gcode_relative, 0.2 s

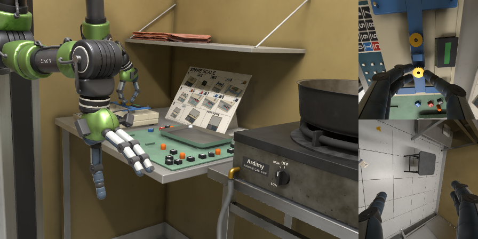R 335 -398 148, 48 -34 -81, 66 -47 59, 126, tips 0 -75 146, 12 74 147, -12 74 147. L 106 682 115, -1 -2 -100, 81 59 -2, 19, tips 0 19 146, 12 -18 147, -12 -17 147. Base. Camera 498 -1076 423, -8 97 -21, 99 9 5

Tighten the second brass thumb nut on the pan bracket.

T2 G91 G1 X-0.4 Y1.1 Z-0.3 A0.0 B-0.1 C20.9 S14.9
T2 M100 (thumb) 0.0 -2.7 0.3
T2 M100 (index) 0.0 4.0 0.6
T2 M100 (middle) 0.0 3.0 0.1
